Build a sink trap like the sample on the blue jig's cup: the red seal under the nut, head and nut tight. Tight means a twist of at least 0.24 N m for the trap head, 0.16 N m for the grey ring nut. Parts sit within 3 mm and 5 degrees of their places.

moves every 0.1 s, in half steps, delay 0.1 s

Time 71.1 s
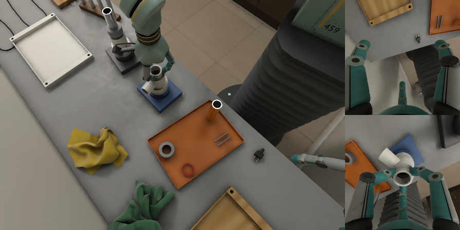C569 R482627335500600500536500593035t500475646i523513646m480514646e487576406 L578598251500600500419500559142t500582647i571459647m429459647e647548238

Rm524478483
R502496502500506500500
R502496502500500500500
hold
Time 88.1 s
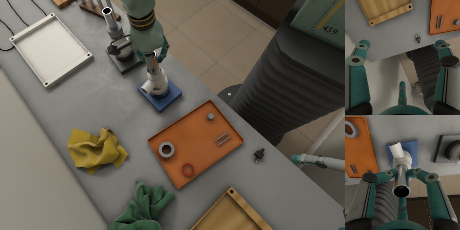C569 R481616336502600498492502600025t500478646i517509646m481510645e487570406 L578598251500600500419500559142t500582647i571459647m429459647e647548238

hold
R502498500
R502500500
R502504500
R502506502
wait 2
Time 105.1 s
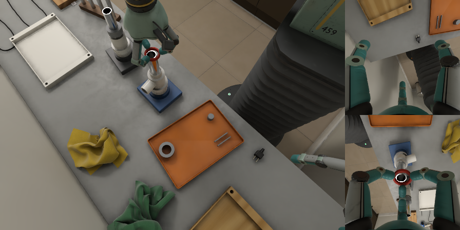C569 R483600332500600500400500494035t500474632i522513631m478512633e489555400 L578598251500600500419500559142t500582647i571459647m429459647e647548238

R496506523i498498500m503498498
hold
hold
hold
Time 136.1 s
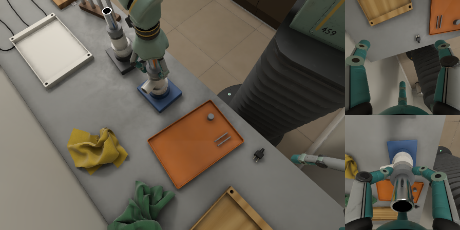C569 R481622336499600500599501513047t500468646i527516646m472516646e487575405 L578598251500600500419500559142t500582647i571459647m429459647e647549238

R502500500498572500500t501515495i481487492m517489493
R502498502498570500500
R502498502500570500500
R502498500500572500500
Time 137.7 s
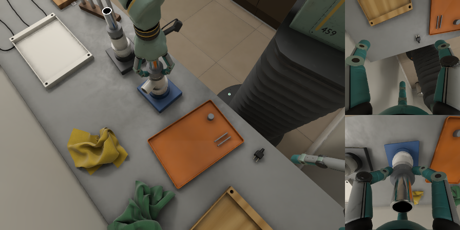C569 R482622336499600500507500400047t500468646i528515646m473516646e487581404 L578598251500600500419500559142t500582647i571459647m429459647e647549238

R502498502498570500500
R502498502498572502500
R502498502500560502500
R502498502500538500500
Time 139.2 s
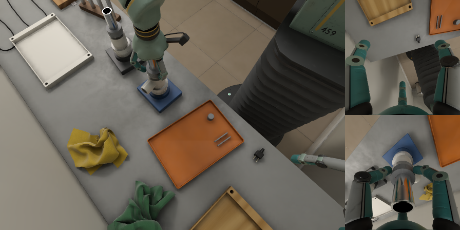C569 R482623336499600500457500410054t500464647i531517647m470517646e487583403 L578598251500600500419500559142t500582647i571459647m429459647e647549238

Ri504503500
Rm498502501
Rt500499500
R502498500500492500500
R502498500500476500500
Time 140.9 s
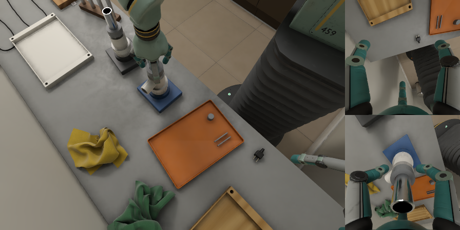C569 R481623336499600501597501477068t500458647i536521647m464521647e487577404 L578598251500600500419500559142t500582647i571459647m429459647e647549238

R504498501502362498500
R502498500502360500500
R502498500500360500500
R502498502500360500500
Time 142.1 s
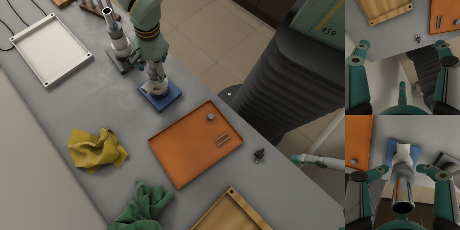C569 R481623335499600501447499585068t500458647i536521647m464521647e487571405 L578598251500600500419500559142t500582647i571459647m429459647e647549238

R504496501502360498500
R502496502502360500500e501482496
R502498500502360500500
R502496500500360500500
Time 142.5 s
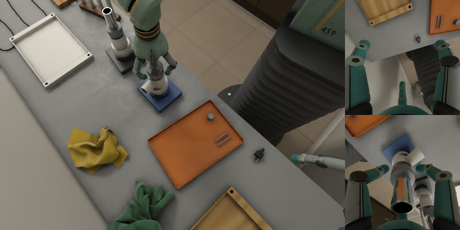C569 R482623335499600501403499523068t500458647i536521647m464521647e487569405 L578598251500600500419500559142t500582647i571459647m429459647e647549238

R502496500500376500500
R502496502500402500500
R502498502502436500500
R504498501502464500500
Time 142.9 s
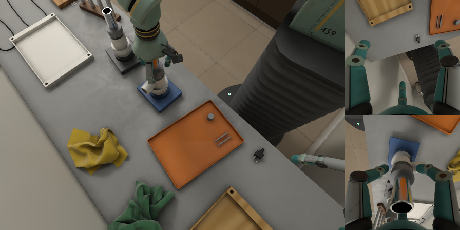C569 R482623335498600500411499454068t500458647i536521647m464521647e488567406 L578598251500600500419500559142t500582647i571459647m429459647e647549238

hold
hold
hold
hold
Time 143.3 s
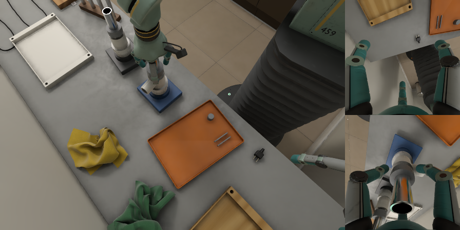C569 R482623336499600501420499440068t500458647i536521647m464521647e488567406 L578598251500600500419500559142t500582647i571459647m429459647e647549238

Rt500504500i496498500m504497500
Rt500505500
Rt500505500i496498500m505497500
Rt500505500i495497500m505497500
Rt500505500m505497500
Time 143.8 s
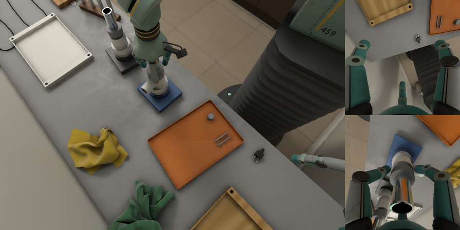C569 R482623336499600501420499440059t500463647i533519647m468519647e488567406 L578598251500600500419500559142t500582647i571459647m429459647e647549238

Rt500505500i495497500m505497500
Rt500501500i495497500m505497500
Rt500499500m501500500
Rt500506498i493496498m508495497
Rt500513496i486492495m515491494
R502496502t500518494i481489491m521487490
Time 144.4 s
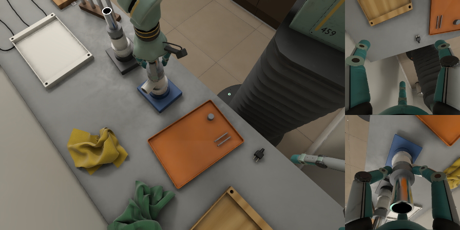C569 R482623336499600501420499440049t500466646i528516647m472516647e488566406 L578598251500600500419500559142t500582647i571459647m429459647e647549238

hold
Rm520488491
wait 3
R502496502500504500500
R502496502498524500500
R502498502498546500500
R502498502498562500500
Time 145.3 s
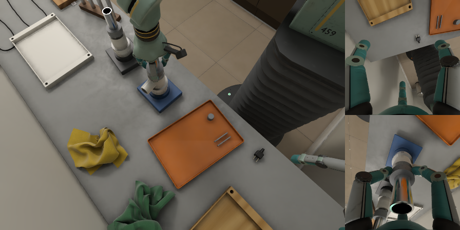C569 R482623336499600501418500443047t500467646i527515646m473516646e488567406 L578598251500600500419500559142t500582647i571459647m429459647e647549238

R504500501500570500500
R504500499500572502500i481490492m519487492
R504502499500574502500
R502502500500572500500
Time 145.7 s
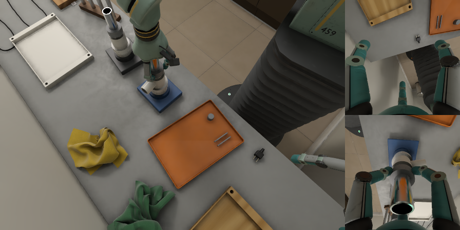C569 R482623336499600500403499477047t500468646i527515646m473516646e488568406 L578598251500600500419500559142t500582647i571459647m429459647e647549238

R502500502498572500500
R502500502498572500500
R502500502498574502500
R502500500500574502500i481490492m519486492
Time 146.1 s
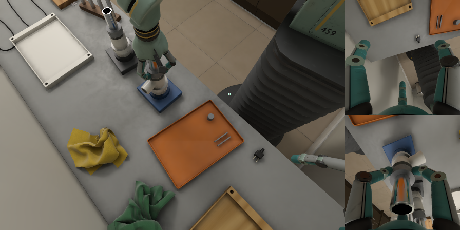C569 R482623335499600500401499512047t500468646i527515646m473516646e487569406 L578598251500600500419500559142t500582647i571459647m429459647e647549238

R502498500500574500500
R502500500500572500500
R502500500498572500500
R504498501498572502500
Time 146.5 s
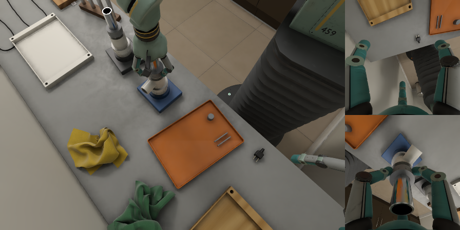C569 R482623335499600501417499556047t500468646i527516646m472516647e487570405 L578598251500600500419500559142t500582647i571459647m429459647e647549238

R504498501498574502500
R504500499500574502500
R502500500500574500500
R502498500500572500500
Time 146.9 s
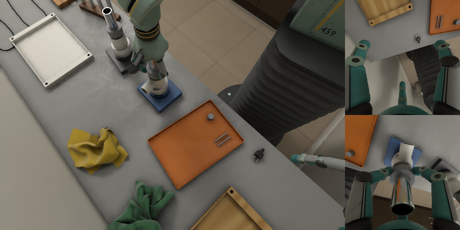C569 R481623335499600501442499582047t500468646i527516646m472516647e487571405 L578598251500600500419500559142t500582647i571459647m429459647e647549238

R502498500498572500500
R502498500498572502500
R502500500498572502500
R504500499500574502500
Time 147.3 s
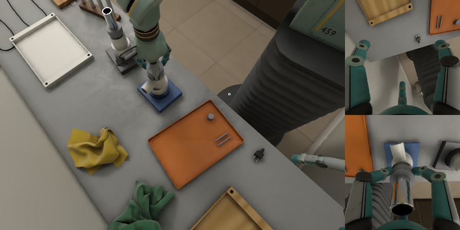C569 R481623335500600501485499599047t500468646i527516646m472516647e487572405 L578598251500600500419500559142t500582647i571459647m429459647e647549238

R502498500500574502500
R502498500500574502500
R502498500498572502500
R502500500498572502500
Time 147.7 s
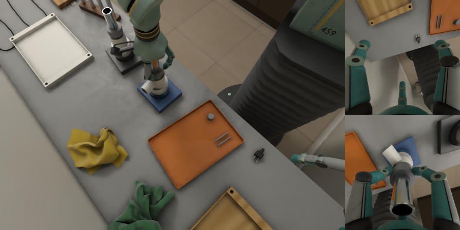C569 R481623335499600501526499597047t500468646i527516646m472516647e487574405 L578598251500600500419500559142t500582647i571459647m429459647e647549238

R502498500498572500500
R502498500500574500500
R502500500500574500500
R502500500500574502500
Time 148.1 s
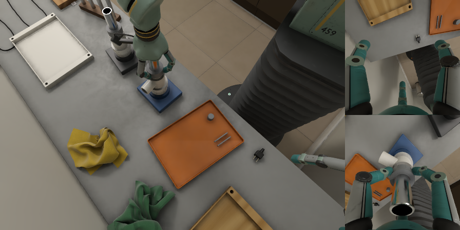C569 R481623336500600500562500578047t500468646i527516646m472516647e487575405 L578598251500600500419500559142t500582647i571459647m429459647e647549238

R502498500500572502500
R502498500500572502500
R502498500500572502500
R502500500498574502500
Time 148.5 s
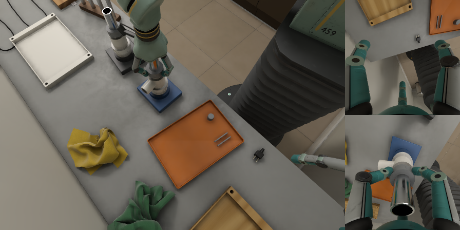C569 R481623336500600501586500551047t500468646i527516646m472516647e487576405 L578598251500600500419500559142t500582647i571459647m429459647e647549238

R502500500498574502500
R502498500500574502500
R502498500500572500500
R502500500500572500500t500515495i482488492m519485491
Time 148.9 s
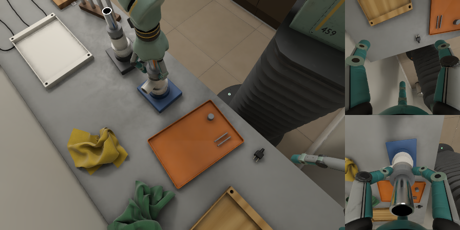C569 R481623336499600500600501507047t500468646i527516646m473516647e487578405 L578598251500600500419500559142t500582647i571459647m429459647e647549238

R502500500500572500500
R502498500500574502500
R500498500500574502500
R500500500500574502500
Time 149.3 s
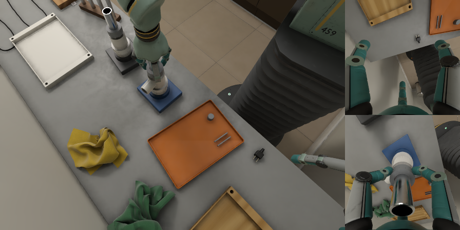C569 R481624336500600500594500466047t500468646i527515646m473516646e487579404 L578598251500600500419500559142t500582647i571459647m429459647e647549238

R500500500498572500500
R500498500498572500500
R500500500500572500500
R500500500500574502500
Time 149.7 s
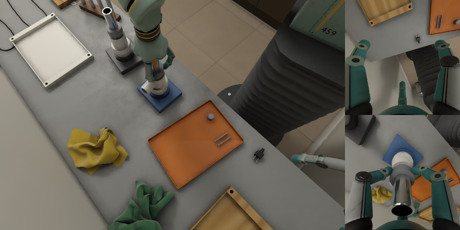C569 R482624336499600500576501435047t500468646i527515646m473516646e487581404 L578598251500600500419500559142t500582647i571459647m429459647e647549238

R502498502500574502500
R502498502500574502500
R500500502498572500500
R500500502498572500500i481490492m517485492
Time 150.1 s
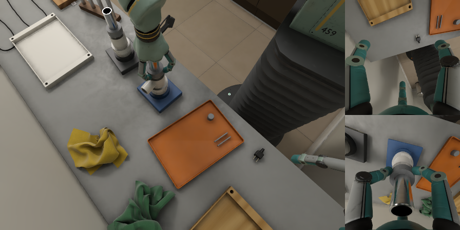C569 R482624336499600500538501408047t500468646i528515646m473516646e487582403 L578598251500600500419500559142t500582647i571459647m429459647e647549238

R502498502498572500500
R502500502500574500500
R502498502500574500500
R500500502500574500500
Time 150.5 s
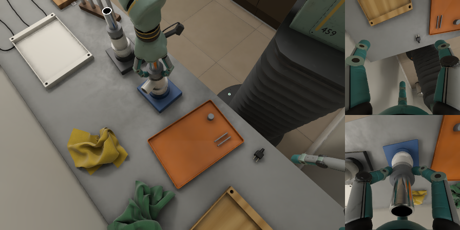C569 R482624336499600500498500400047t500468646i527515646m472515646e487584403 L578598251500600500419500559142t500582647i571459647m429459647e647549238

R502500502500570500500
R502500502500550500500
hold
hold
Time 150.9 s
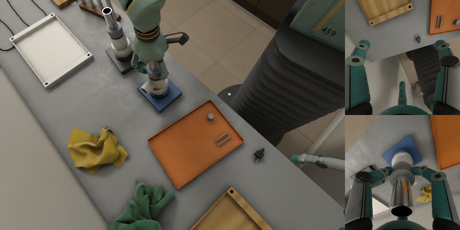C569 R482624336499600500461500408047t500467646i527515646m472515646e487586402 L578598251500600500419500559142t500582647i571459647m429459647e647549238

hold
R502498502
hold
R502498502500500500500t500508498i490495497m509492497
Rt500501500i499500500m501500500
Rt500499500i501501500m499501500
Rt500497500i502501500m498501500
Rt500496500i503501500m497501500
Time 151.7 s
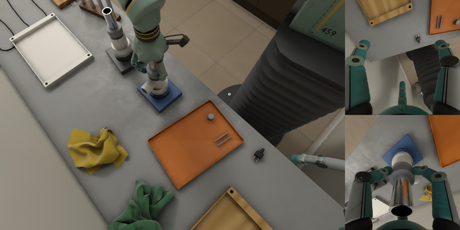C569 R482624336499600500456500410050t500466647i528516646m471517647e487586402 L578598251500600500419500559142t500582647i571459647m429459647e647549238

Rt500492500i507504500m492504500
Rt500494500i507504500m493504500
Ri505503500
hold
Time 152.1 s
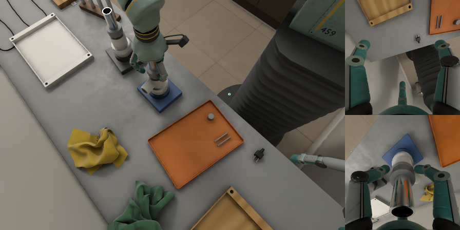C569 R482624336500600500456500410064t500459647i534519647m465520647e487586402 L578598251500600500419500559142t500582647i571459647m429459647e647549238

hold
R504494499500492500500
R502492500500476502500
R502490500500462502500
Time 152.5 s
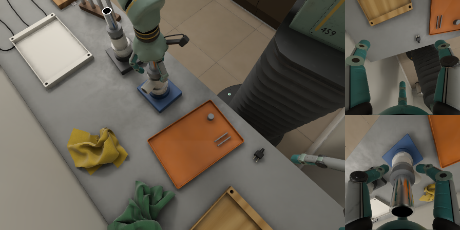C569 R482624336500600501458500409068t500458647i536520647m463521647e487586402 L578598251500600500419500559142t500582647i571459647m429459647e647549238

R502492502500454500500
R504494501500436500500
R504496501500410500500
R502496502500386500500
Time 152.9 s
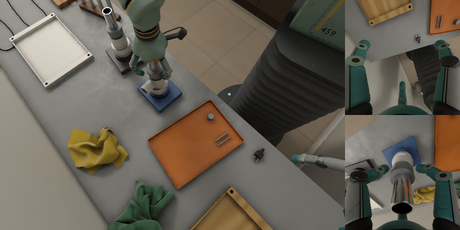C569 R482623336499600500481500402068t500458647i536521647m463521647e486584402 L578598251500600500419500559142t500582647i571459647m429459647e647549238

R502496502502372500500
R502496502502366500500
R502496502502364500500
R504498501502364500500
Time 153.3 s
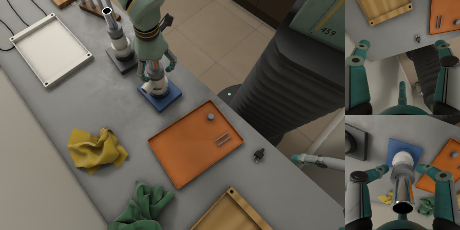C569 R481623336499600500546501411068t500458647i536521647m463521647e487581403 L578598251500600500419500559142t500582647i571459647m429459647e647549238

R504498499500364500500
R504498499500364500500
R504496499500364500500
R504496499502364500500
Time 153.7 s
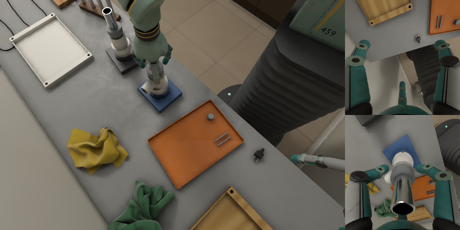C569 R481623336499600500597501478068t500458647i536521647m463521647e487579404 L578598251500600500419500559142t500582647i571459647m429459647e647549238

R504496501502364500500
R502498502502364500500
R502498502502364500500
R502498502502364500500
